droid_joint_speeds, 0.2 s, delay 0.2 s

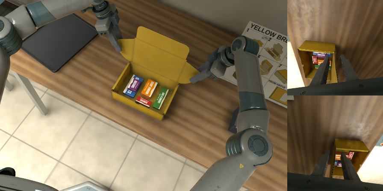R joints 90 25 -83 50 109 -89 -64, 775 -180 956, -8 41 -91, -100 0 9, 36. L joints 92 31 -88 65 109 -79 -42, 763 166 958, 2 -40 -92, 97 24 -8, 36. Torso joints 651. Base. Camera 150 -152 1861, 44 12 -89, 43 -90 9

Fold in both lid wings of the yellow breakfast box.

[0.00, 0.01, 0.00, 0.01, 0.00, 0.00, 0.01, 0.72, 0.00, 0.00, 0.00, 0.00, 0.00, 0.00, 0.00, 0.72, 0.000, 0.000, 0.000, 0.00]
